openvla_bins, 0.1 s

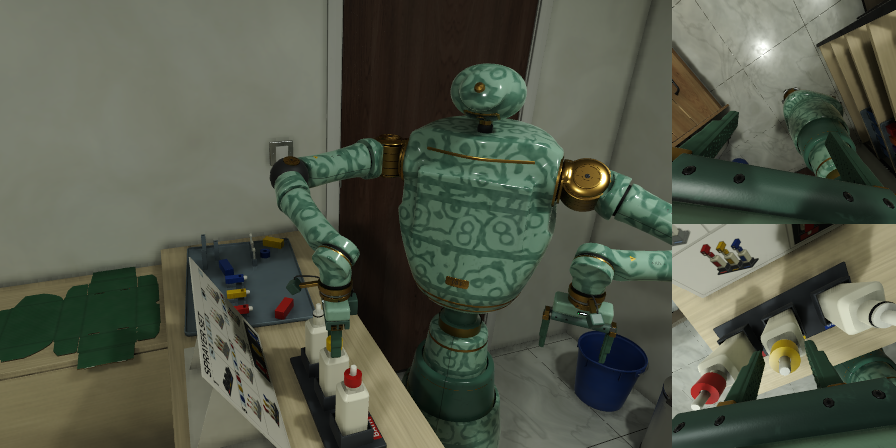R -4 251 1064, -2 91 42, -11 -42 90, 52. L 515 271 1095, -1 91 42, -90 -19 38, 110. Base. Camera 1694, 1 -91 -42

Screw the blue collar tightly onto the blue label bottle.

128 121 124 128 128 128 120 128 128 128 128 128 128 255 128 128 128
